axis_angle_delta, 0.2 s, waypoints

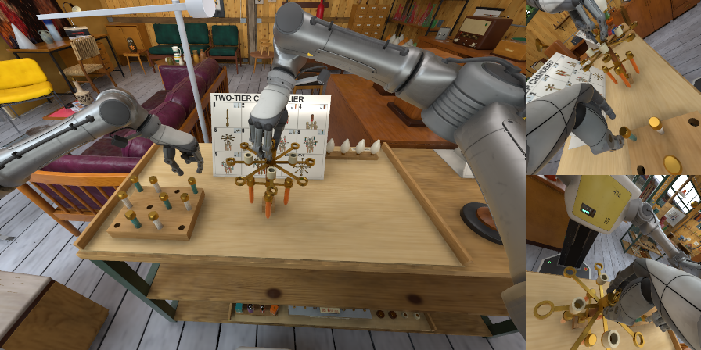R 556 4 1039, 0 0 -100, -86 51 0, 22, tips 15 31 135, 26 71 136, 7 68 136, -11 43 71. L 582 246 938, 0 0 -100, -26 97 0, 21, tips 14 -25 135, 16 -78 136, 7 -47 80, -11 -44 71. Base. Camera 139 6 1335, 74 3 -67, 4 -100 0

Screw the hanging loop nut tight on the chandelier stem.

right position: 0.0 -0.1 -0.1; rotation: -0.83 0.49 -0.27 0.1; gripper: 0.6; thumb: 0.1 1.1 -0.4; index: -0.1 -0.5 -0.2; middle: 0.0 -0.3 -0.3; ring: 0.0 0.0 -0.3
left position: 0.0 0.0 0.0; rotation: -0.72 0.69 0.08 0.1; thumb: 0.0 0.0 0.0; index: 0.0 0.0 0.0; middle: 0.0 0.0 -0.1; ring: 0.0 0.0 0.0
base: 0.0 0.0 0.0
